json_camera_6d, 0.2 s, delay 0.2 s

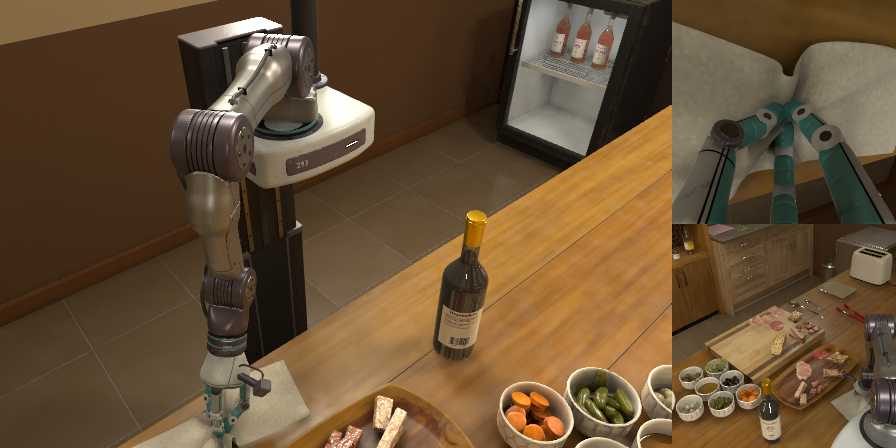R -180 318 850, -9 98 16, -94 -3 -34, 2, tips 0 -6 124, 6 3 128, -8 5 124. Camera 779, -1 -80 -60
{"arm": {"position": [-0.180, 0.318, 0.850], "rotation": [0.326, 0.184, -0.927, -0.941, -0.029, -0.337], "gripper": 0.002, "thumb": [0.000, -0.006, 0.124], "index": [0.006, 0.003, 0.128], "middle": [-0.008, 0.005, 0.124]}}

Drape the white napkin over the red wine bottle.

{"arm": {"position": [-0.180, 0.321, 0.851], "rotation": [0.326, 0.188, -0.927, -0.941, -0.030, -0.337], "gripper": 0.041, "thumb": [0.000, 0.021, 0.103], "index": [-0.030, -0.017, 0.089], "middle": [0.023, -0.013, 0.094]}}
